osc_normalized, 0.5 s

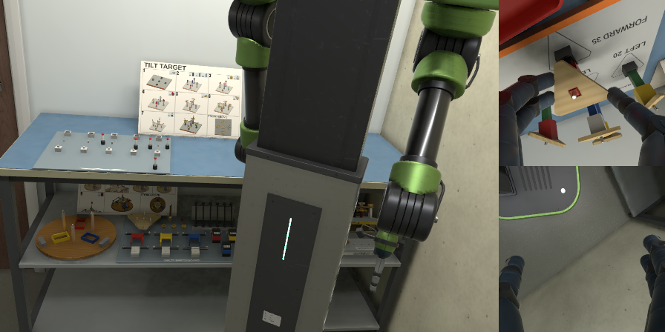R 129 -221 758, 21 0 -98, 98 0 21, 126, tips 0 -75 146, 12 74 147, -12 74 147. L 553 207 933, 49 30 -82, -9 95 29, 55, tips 0 36 145, 12 -36 147, -12 -36 146. Base. Camera -975 -148 1509, 86 28 -42, 36 -93 12

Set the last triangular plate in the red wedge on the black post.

[0.000, 0.000, 0.000, 0.000, 0.000, 0.000, -1.00, 0.000, 0.000, 0.000, 0.000, 0.000, 0.000, 0.000, 0.000, 0.000, 0.000, 0.000, 0.000, 0.000, 0.000, 0.000, -0.02, 0.000, 0.078, 0.006, 0.000, -0.070, 0.007, 0.000, -0.065, 0.004, 0.000, 0.000, 0.000]
